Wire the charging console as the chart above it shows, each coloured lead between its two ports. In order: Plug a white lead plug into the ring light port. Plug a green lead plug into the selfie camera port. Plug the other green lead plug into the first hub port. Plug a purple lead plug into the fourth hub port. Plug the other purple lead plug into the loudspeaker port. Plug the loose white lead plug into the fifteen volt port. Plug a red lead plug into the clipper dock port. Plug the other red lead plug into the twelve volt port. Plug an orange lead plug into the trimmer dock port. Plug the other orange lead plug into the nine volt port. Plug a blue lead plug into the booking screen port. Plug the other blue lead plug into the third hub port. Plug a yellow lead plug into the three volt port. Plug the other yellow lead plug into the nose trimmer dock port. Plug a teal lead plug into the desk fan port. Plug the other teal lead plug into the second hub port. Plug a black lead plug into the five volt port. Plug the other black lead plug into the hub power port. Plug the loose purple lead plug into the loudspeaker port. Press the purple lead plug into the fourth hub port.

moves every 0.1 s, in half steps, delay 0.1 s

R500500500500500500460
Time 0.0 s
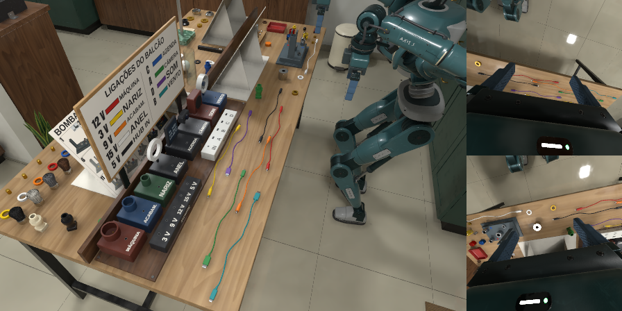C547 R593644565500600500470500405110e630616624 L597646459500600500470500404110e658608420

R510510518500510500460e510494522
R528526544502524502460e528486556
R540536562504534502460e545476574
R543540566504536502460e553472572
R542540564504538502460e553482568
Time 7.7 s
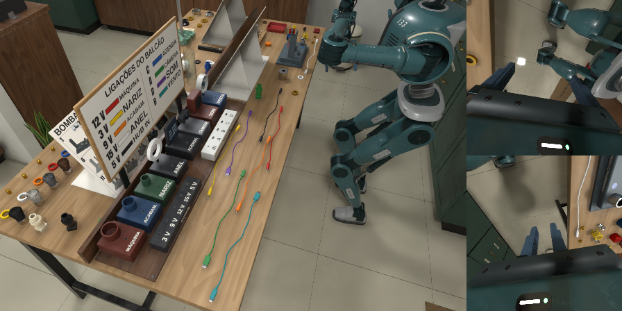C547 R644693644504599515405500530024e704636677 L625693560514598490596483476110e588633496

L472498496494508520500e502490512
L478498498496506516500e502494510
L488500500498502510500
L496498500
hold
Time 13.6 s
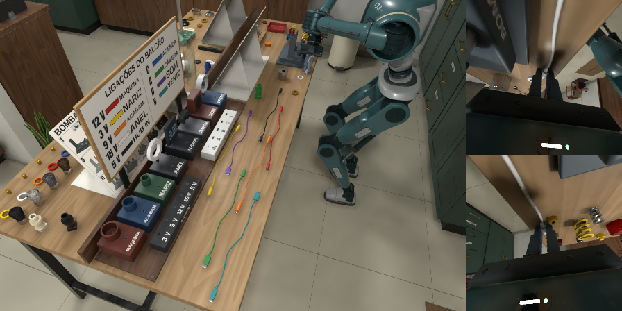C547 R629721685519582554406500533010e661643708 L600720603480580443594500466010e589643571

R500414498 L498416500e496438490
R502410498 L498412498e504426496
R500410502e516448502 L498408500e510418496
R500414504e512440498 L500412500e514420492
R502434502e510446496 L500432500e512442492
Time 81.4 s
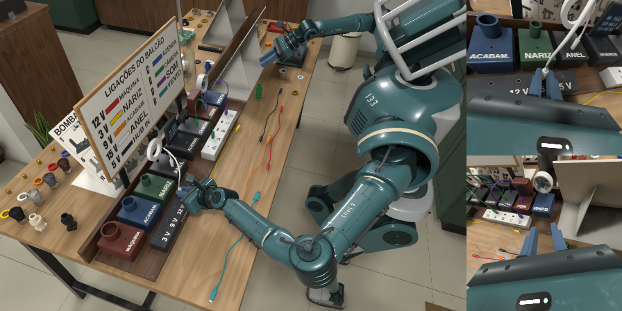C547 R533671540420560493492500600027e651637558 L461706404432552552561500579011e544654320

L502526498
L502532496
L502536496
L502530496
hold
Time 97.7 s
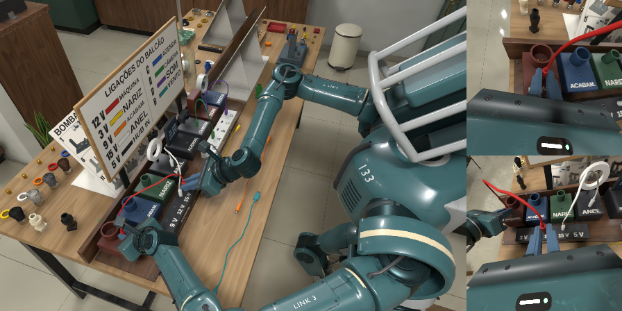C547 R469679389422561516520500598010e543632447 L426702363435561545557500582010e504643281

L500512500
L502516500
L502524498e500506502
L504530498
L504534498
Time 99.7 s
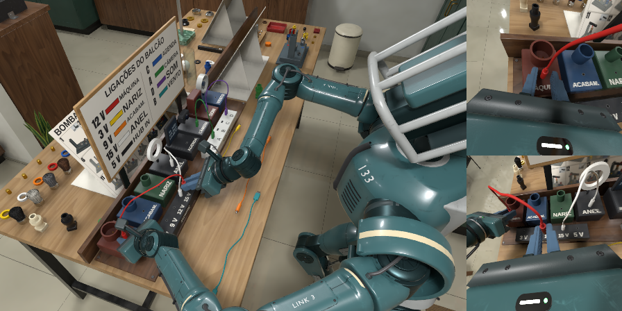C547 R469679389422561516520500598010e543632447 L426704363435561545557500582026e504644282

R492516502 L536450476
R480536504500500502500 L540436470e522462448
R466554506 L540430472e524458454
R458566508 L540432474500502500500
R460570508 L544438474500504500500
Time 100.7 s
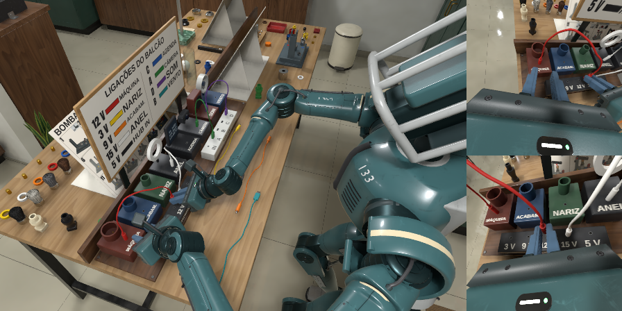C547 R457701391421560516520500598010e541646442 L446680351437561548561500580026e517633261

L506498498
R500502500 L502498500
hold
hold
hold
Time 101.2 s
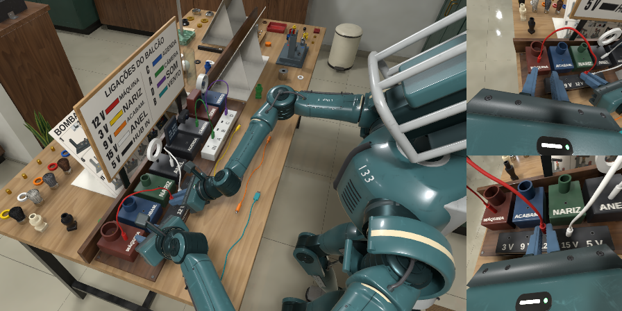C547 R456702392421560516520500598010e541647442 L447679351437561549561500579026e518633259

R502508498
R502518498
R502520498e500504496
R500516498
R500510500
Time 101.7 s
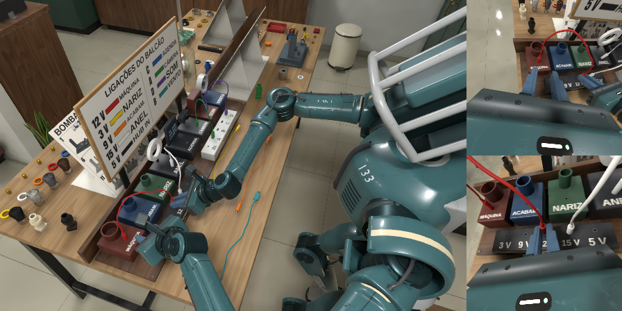C547 R457705391421560516520500598010e541648441 L447679351437561549561500579026e518633259

R502512500
R502518498
R504522498
R504528498
R504534498
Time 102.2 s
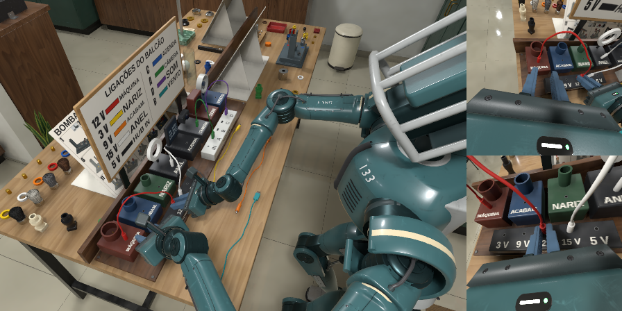C547 R457707392420558517521500598010e541649441 L447679351437561549561500579026e518633259

hold
hold
R504518498498500492500
R502510498 L498502500
R502502498
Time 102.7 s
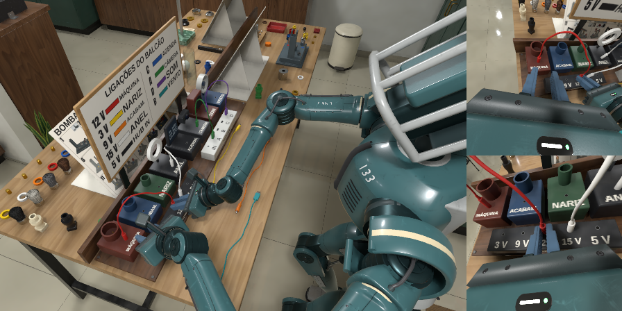C547 R457708392420558517521500598010e541650440 L447679351437561549561500579026e518633259

R500498498
R500496498
hold
hold
R500496498500500500516
hold
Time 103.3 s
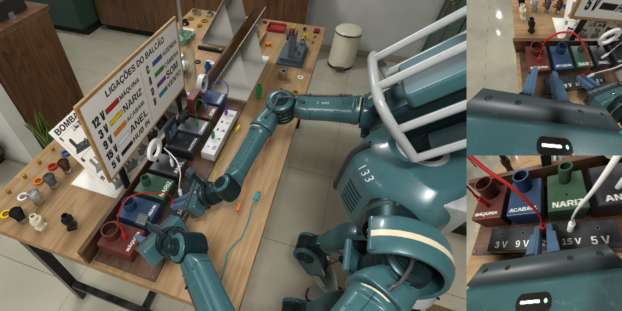C547 R457708392422560517521500598010e541650440 L447679351437561549561500579026e518633259

hold
hold
R514488500
R540464494
R560448492500498500500e506464530 L502500502498502500500
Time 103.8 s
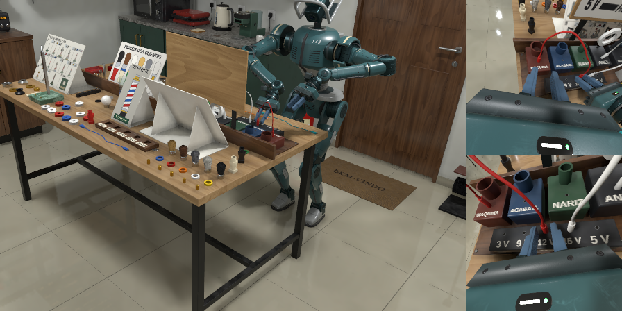C526 R547700756455560434418500557026e533642853 L580673731431561461450500587026e692627762

R533448562503498501500e471458523 L499502507498504496500
R519458566509494501493e470458526 L496506517499506492503
R500468567518488501500 L491512530497512484500e479480496
R481478569525482503500 L487516542496516476495e469474494
R468484568529480503500 L484518550497518471500
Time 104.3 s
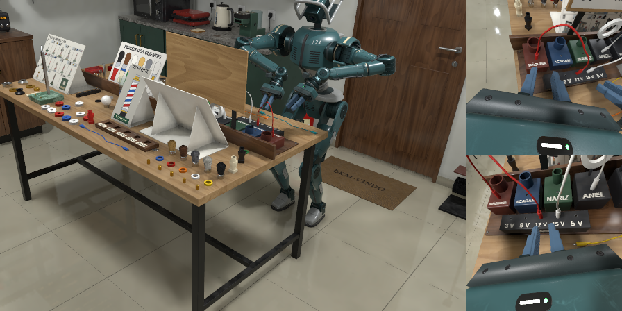C526 R552688773458564436415496552019e524632860 L579674735433565464455504589029e689625761

R463490568531478502500 L486522554498520470500
R461490566531476502500 L488520553497522471500
R461488566532476504500 L488518555496522469500
R461488566532478504500 L487520556496520469500
R460492569531478502500 L484520555496520469500
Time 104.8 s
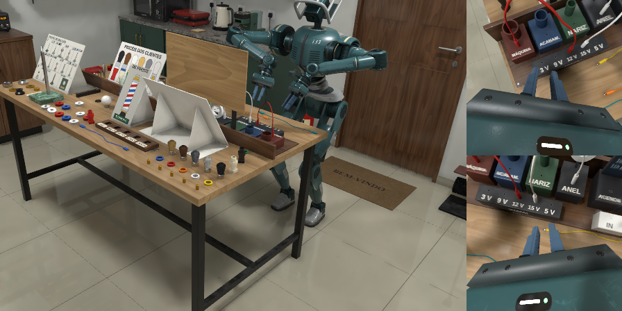C526 R543685791468579448406482530019e514621876 L575679749447580473476517596024e678620759

R457496572531478502500e482472560 L485518556496520469500e436474503
R454498576532478504500 L484514561496520469500e427474507
R452504581532478504500 L484514565496522469500e424478510
R448510587532478504500 L481512569497522471500e424480515
R446514588531478502500 L480512571497520471500
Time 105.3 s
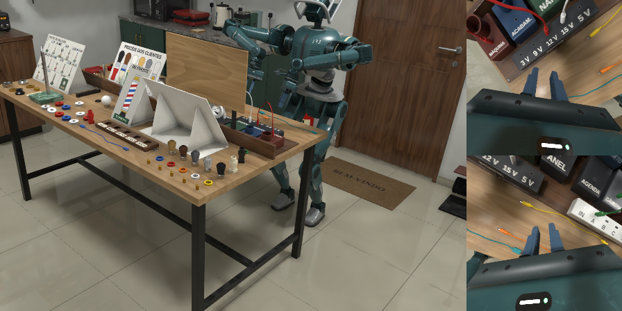C526 R531684811474591467404474503019e509615893 L571684765468592478501524597024e659614760

R446512588531476502500 L480510571496520469500
R445512591532476504500 L481510569496520469500
R447510590532478504500 L481510569497520471500
R446510588532478504500 L483510568497520471500
R444510589532478504500e502500551 L483510568496522469500
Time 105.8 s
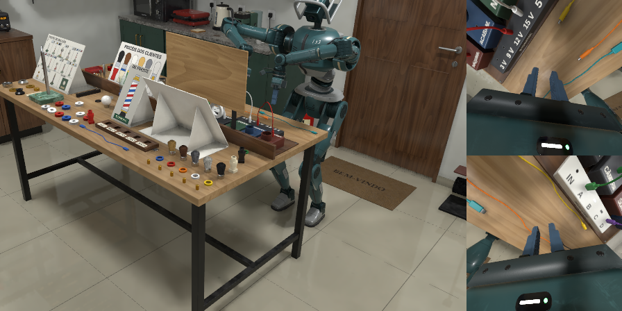C526 R516687836476597489407474475019e506616911 L566687784490597478527524593024e637611767

R444510589532478504500e504498550 L481510569496522469500
R448512583532478504500 L481514564497520471500
R456518571531478502500 L485520552497520471500
R467528555531478502500 L492528538496520469500
R477536538530476505500 L497536525496520469500
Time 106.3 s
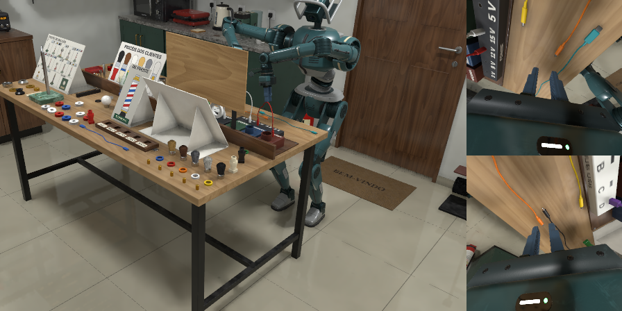C526 R502690858474596512416483449019e507617923 L561690801513596474550516585024e616613780

R485540526530476505500e493518473 L501540517497520471500
R487542521530480505500e491524469 L500542511497520473500
R492536516523484503500e495518467 L501536508497518477500
R494524511516488502500 L500524506497512484500
R496512506509492501500 L501514502499506492500
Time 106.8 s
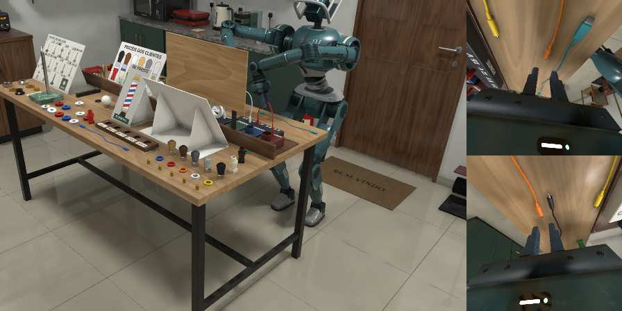C526 R497701866466589530428496431019e505622917 L561700806533589467567502574024e604622791

R499506503504496500500 L500508500498502496500
L500504500499502498500
hold
L500500500
hold
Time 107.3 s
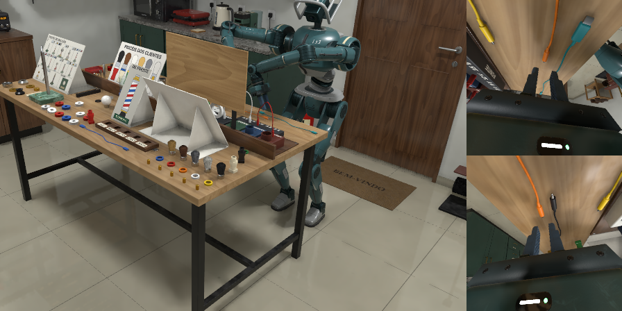C526 R497703867465587533431499428019e505622915 L561702807536587465570500571024e602625794

hold
R501520502508500508500 L500520496493500494500
R501540502513500514500e495526463 L500540494488500488500
R503546501514498512500e496538465 L498546496488500488500
R503538501510500509500 L498538496490500491500
R503530501505500507500 L499530498e493536514
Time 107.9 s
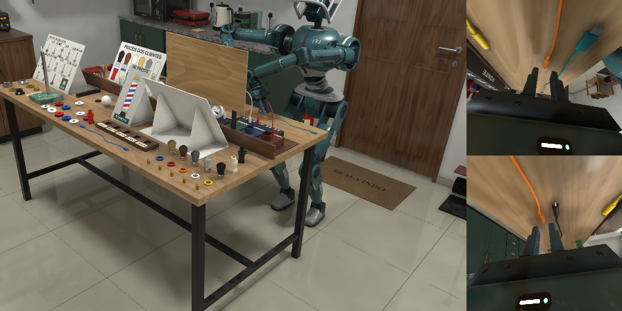C526 R497709867459582539431500428019e505627909 L560709805541582460570500572024e599631799

R502524499502500504500 L499524498499500498500e499532503
R501518502 L500518500e502522499
R500512500 L498510501
L499506503
hold
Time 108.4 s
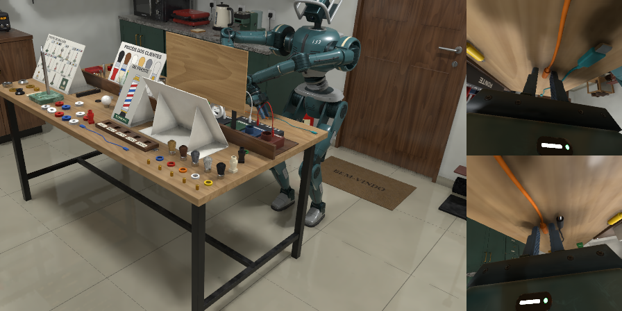C526 R497715867456580542431499428019e505630905 L560714805544580458570500572024e598637800

hold
R500504500500500500481 L499506503500500500476
hold
hold
hold
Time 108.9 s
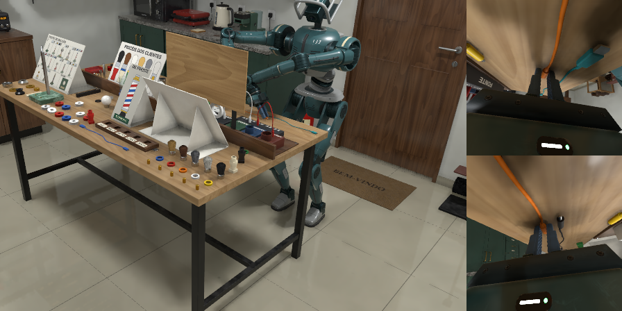C526 R498715867456579542431499428011e505631905 L560714806544579458570500572012e598638801

hold
hold
R497488499 L499490498
R497460497 L501460497
R501436491497502499500 L503434492502498504500
R508428484493504499500 L506428489501496508500
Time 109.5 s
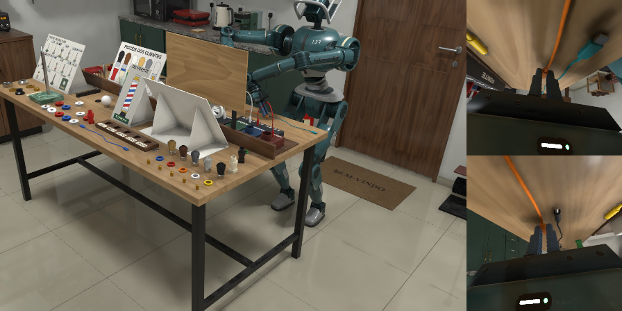C526 R497709867456580541431499428010e505629906 L560709805543580458570500572010e598635800

R512434467487508499500 L510436478503492512500
R519442448480512498500 L515442470503488518500
R523448436477516497500 L519448464503486523500
R522454434477516497500 L522452460504486524500
R518462445480514498500 L518462466504488520500
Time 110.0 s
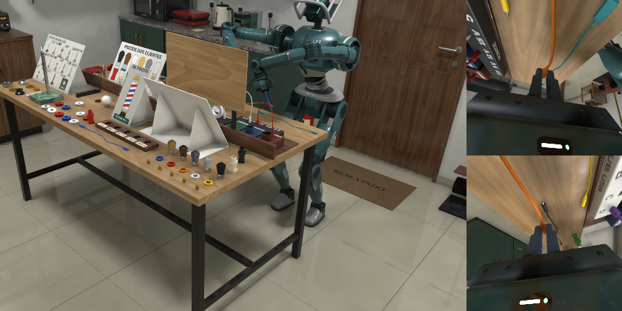C526 R502693855462587532423490437010e505622907 L564693798533587463562509578010e608620787

R513474460485510500500 L512474477504490514500
R507486475491506499500 L506486489501494508500
R502494490496502500500 L502494495
R501498497
hold
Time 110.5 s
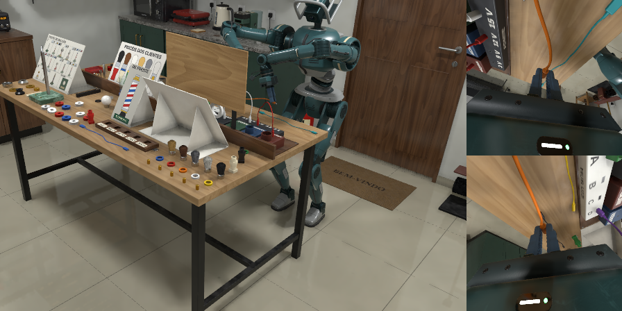C526 R504688847464590525419484443010e506620903 L567687793526591467556514582010e616615779

hold
hold
hold
L500502500
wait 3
R511484465487508499500 L511486480501492513500
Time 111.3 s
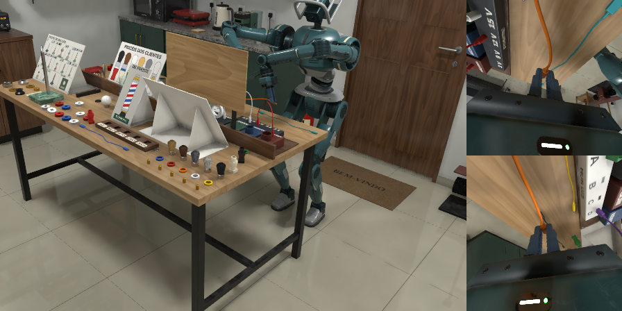C526 R505688847464590525419484443010e506620903 L567688793527591467556513582010e616615779

R523466430475516497500 L520472459504484524500
R531458413470520495500e509480464 L525464451506482530500
R531460413468520496500 L522464454504482531500
R528460417468520496500 L520464455503482529500
R528460417468520496500 L520464455503482529500
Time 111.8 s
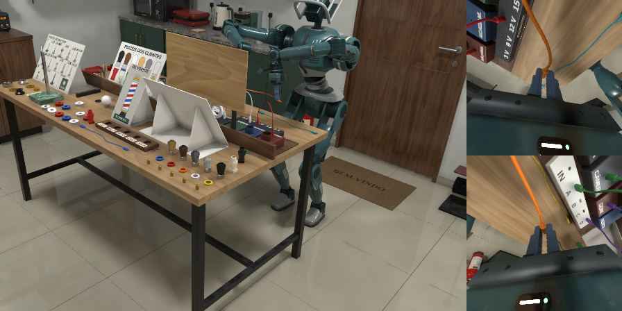C526 R511679828470595509411475461010e508617896 L572680783509596472540522589010e632610770

R529460414469520498500 L522466454506480530500
R529458414469520498500 L522466454506482530500
R529458414469520498500 L521466452504482531500
R530458416468520496500 L519466453503482529500
R529458414468520496500 L519466453503482529500
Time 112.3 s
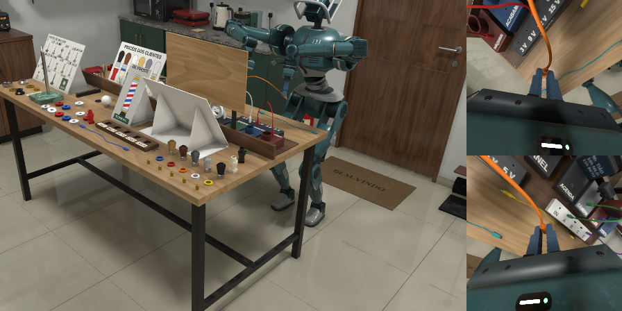C526 R519668805472595487405470487010e511614885 L578670770486596476516526595010e655609762

R528458412469520498500 L521466452504482531500e580506494
R528462412469518498500 L520468450504482531500
R531468413467518499500 L518474451503482529500
R528482412469520498500 L517484452503482529500
R527490410468520496500 L517492452504482531500
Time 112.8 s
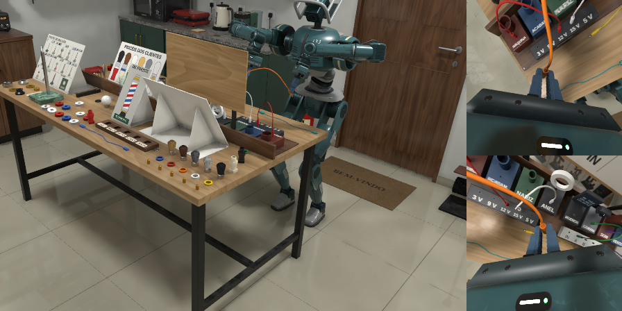C526 R527658781470589465405473513010e518612873 L583662757464590475493524597010e676612761

R527494410468520496500e534506451 L517498452506482530500
R527498410469520498500e539508449 L517498454504482531500
R527498410469520498500e543514447 L519500453504482531500
R527498410469520498500e547518448 L518500451504482531500
R526496411467520499500e554514447 L516498450504482531500
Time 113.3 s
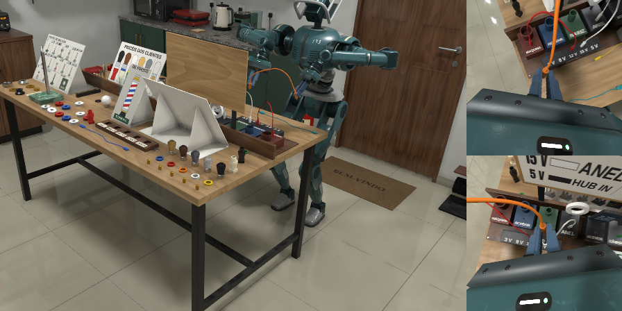C526 R535656756465577447409484538010e528615858 L588662744444577471471514594010e693620763

R526498413467518499500e556522448 L517498452503482529500
R524504418471518497500e562526450 L516500456503482527500
R522516428475516497500 L514506461504486524500
R514538451482510499500 L510514472503490516500
R506562474489506500500 L506520482502494510500
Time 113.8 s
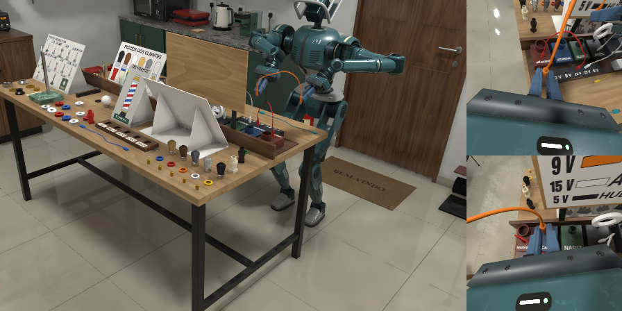C526 R542658735457563435416499555010e545621844 L592662732431563464455502589010e703626767

R500580489 L501528493
R500590496 L499530498
R500592500498500501500 L500532500
R498588501 L501530502
R498576501 L499522503
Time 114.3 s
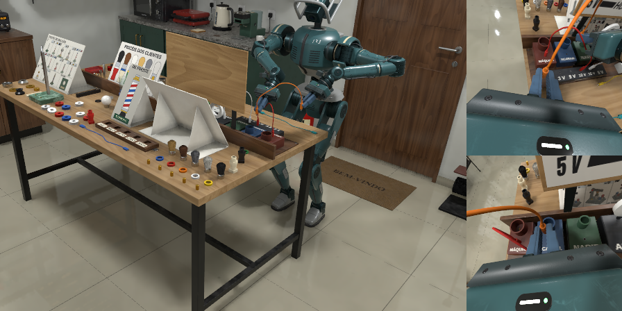C526 R542681733455560434417501556010e549633841 L593670731430561463453500588010e704629767

R501562502 L500512500
R501540502 L500506500
R500522500
R500510500
R502504499
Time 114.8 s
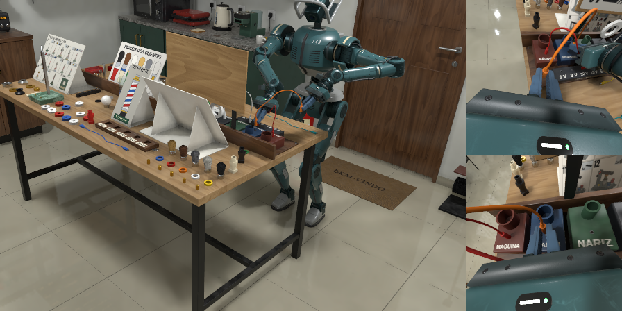C526 R542693733455560434417501556010e551641841 L593673731430561463453500588010e704630767

hold
hold
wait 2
R498508501
R498516501
R499518498
